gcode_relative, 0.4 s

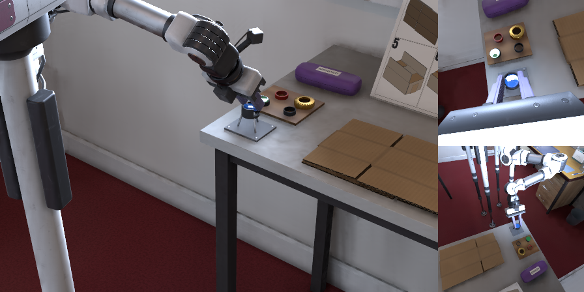R 674 -254 66, 59 -16 -79, -26 -96 0, 29. Base. Camera -542 -717 785, 77 34 -54, 40 -92 -1

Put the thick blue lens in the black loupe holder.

G91 G1 X-1.2 Y0.4 Z-5.3 A-1.1 B-3.8 C0.0 S22.7
